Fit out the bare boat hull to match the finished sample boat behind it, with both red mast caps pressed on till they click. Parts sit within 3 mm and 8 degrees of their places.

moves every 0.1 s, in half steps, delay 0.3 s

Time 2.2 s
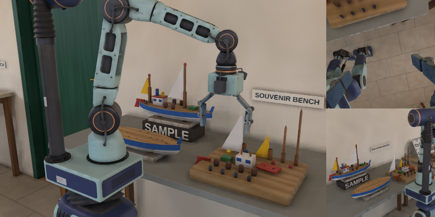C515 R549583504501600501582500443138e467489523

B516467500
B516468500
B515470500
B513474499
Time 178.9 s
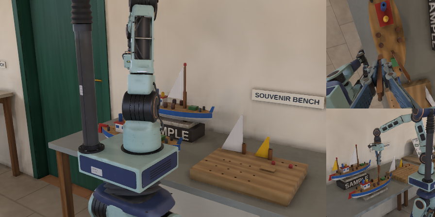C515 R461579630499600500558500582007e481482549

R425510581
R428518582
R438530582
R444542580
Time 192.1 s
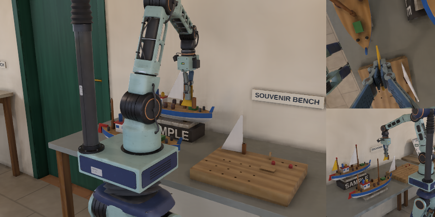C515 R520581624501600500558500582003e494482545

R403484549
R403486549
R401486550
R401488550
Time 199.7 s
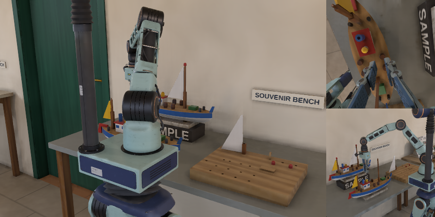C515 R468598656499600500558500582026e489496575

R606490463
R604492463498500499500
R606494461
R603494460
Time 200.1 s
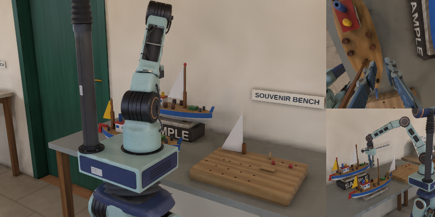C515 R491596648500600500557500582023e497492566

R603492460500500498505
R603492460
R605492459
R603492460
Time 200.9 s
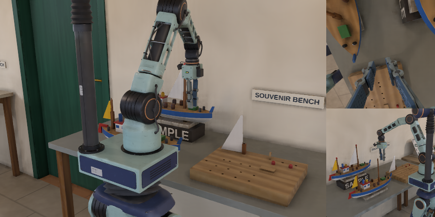C515 R537593630500600499557500582028e509489554

R601496458
R602496456
R599500459500500498495
R588506465
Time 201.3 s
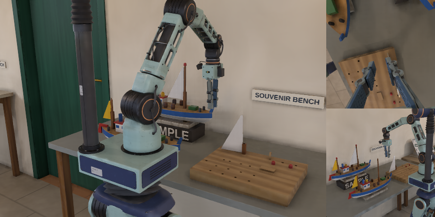C515 R559592621501600499557501582031e516491551

R562514476
R535520485
R515514494
R504508499
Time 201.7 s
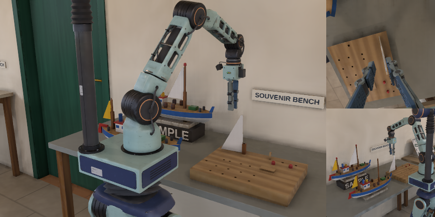C515 R579592613501600499557500582026e524495550

hold
hold
R500500500
hold
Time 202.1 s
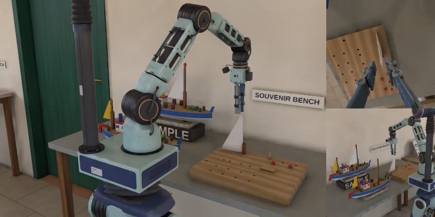C515 R582595611501600499557500582026e525496551

hold
R500518502
R500540502
R502564500
R502578500
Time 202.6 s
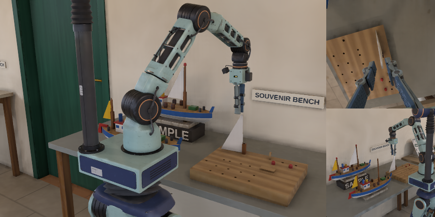C515 R582596612502600499557500582026e526496551

R502584500
R503584497
R503570497
R502548500
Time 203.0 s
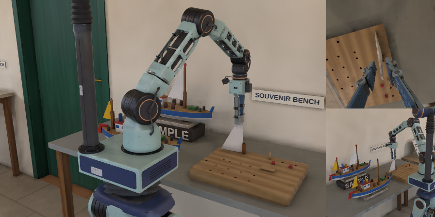C515 R582612612502600498557500582026e530501554

R498524499
R498508499
hold
R500498502500500500474
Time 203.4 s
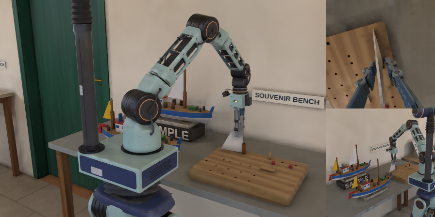C515 R583624611501600498557501582026e534505556

hold
R500500500
hold
hold
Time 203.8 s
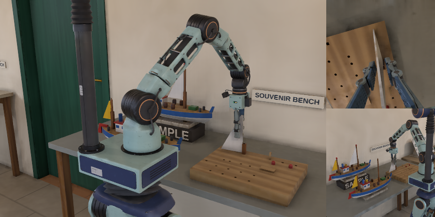C515 R583623611502600498557500582016e534505556

hold
hold
hold
R500484500
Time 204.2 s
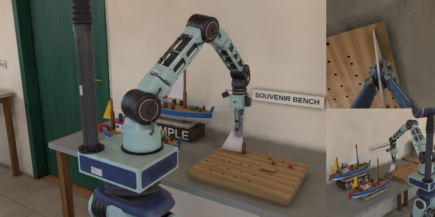C515 R583623611502600499557500582003e534505556

R500466502
R500452500
R496450501
R482448502
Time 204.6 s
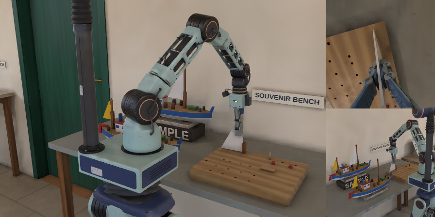C515 R583620611502600499557500582003e533504556

R463446507
R439442513
R424440519
R416442519
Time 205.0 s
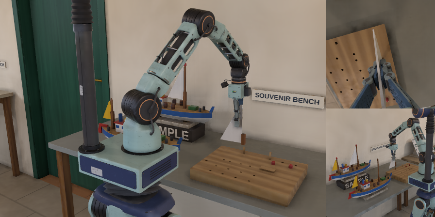C515 R579609612502600499557500582003e527498553

R412442520
R414444518
R414444520
R412444520501500504500
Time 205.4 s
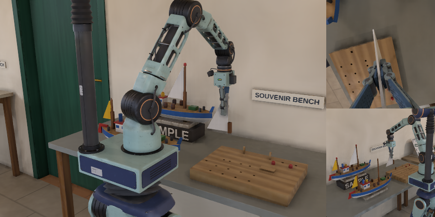C515 R561596616502600499557500582003e515490550

R415444521
R413442522
R411442522
R412444520
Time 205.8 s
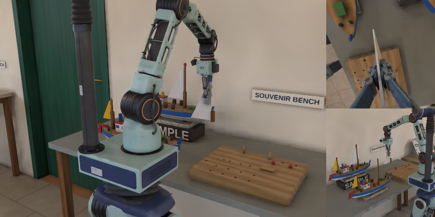C515 R542583620501600499557500582003e504485546

R414444520
R414444520
R413444522501500504500
R413446522
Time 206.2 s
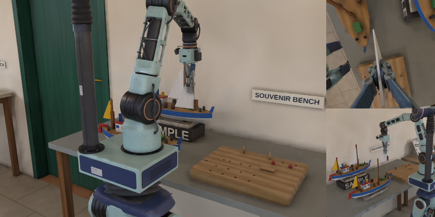C515 R523571625501600499557500582003e496482544

R413446522
R411446522
R409448523
R410450521500500502500
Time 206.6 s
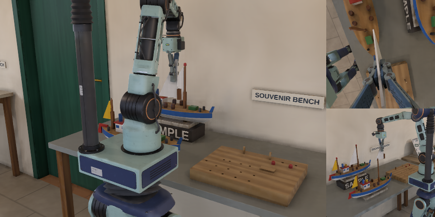C515 R504559630500600500557500582003e491481543

R410452521
R419458521
R426468519
R452488512
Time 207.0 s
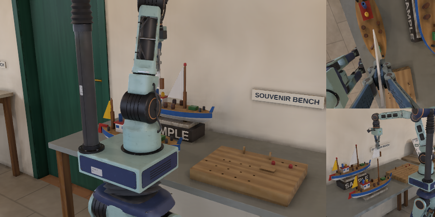C515 R485548634500600500557500582003e488481546

R473504507
R488510503
R496506501500500502500
R500502500
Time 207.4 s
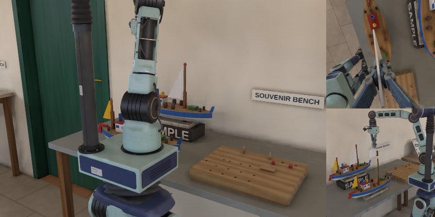C515 R473544637500600500557500582003e487483550

R502502500
hold
hold
hold
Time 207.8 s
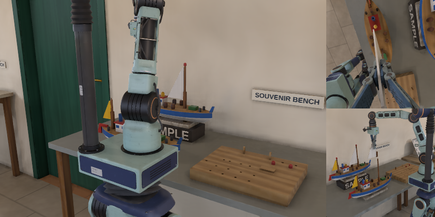C515 R473545637499600500557500582003e487483550

R505504497
R509508494
R511510493
R509508496
R505508497
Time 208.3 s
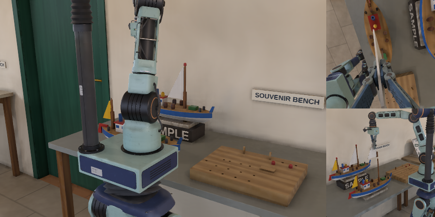C515 R474546636499600500557500582003e487482549

R500508500
R498510500
R500512500
R500512500
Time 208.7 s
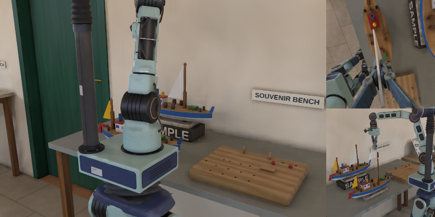C515 R475548636499600500557500582003e487482549

R500512500
R500510500
R500510500
R500508500
